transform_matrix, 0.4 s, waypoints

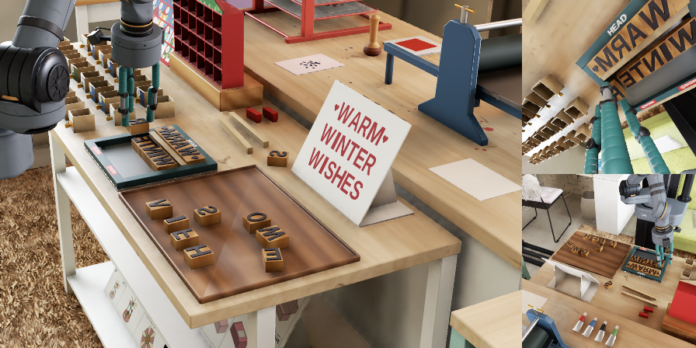R 420 176 68, 0 21 -98, 0 -98 -21, 47. Base. Camera -115 -1456 766, 41 80 -44, 89 -45 1
matrix: 1.000 0.003 0.005 0.420 0.002 -0.978 0.210 0.176 0.006 -0.210 -0.978 0.068; gripper: 0.047
base: 0.000 0.000 0.000

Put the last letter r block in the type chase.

matrix: 1.000 0.003 0.005 0.420 0.002 -0.978 0.210 0.175 0.005 -0.210 -0.978 0.060; gripper: 0.038
